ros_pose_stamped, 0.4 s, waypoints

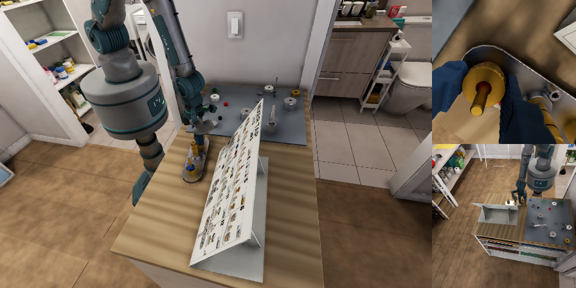R 438 -203 45, 0 0 -100, 40 -92 0, 43. Base. Camera 694 -761 615, -23 68 -70, 97 24 -8
pose: {position: {x: 0.4380, y: -0.2034, z: 0.0455}, orientation: {x: 0.979, y: 0.202, z: -0.002, w: 0.000}}
gripper: {position: 0.0426}
base: {forward: 0.0000, left: 0.0000, turn_left: 0.000}

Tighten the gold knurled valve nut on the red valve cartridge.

pose: {position: {x: 0.4333, y: -0.2059, z: 0.0461}, orientation: {x: 0.999, y: 0.052, z: -0.002, w: 0.004}}
gripper: {position: 0.0379}
